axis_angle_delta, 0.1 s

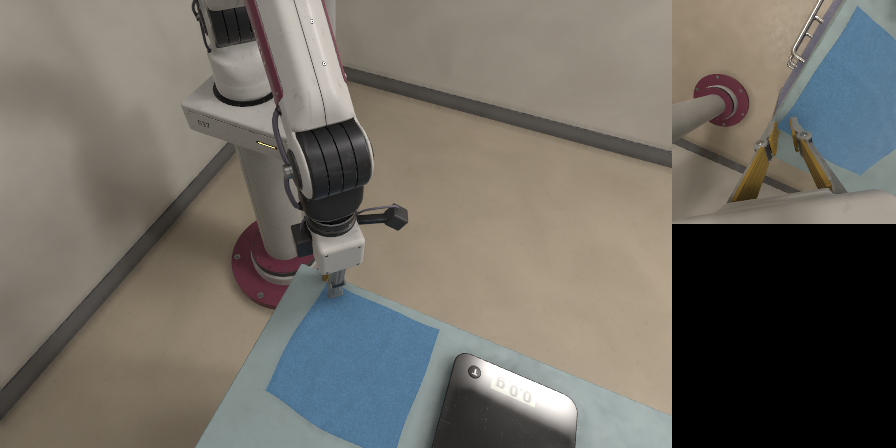R 410 408 872, 0 0 -100, 74 68 0, 21. Camera 659 528 1423, -53 -24 -82, -42 91 0

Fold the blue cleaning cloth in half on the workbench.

position: 0.0 0.0 -0.8
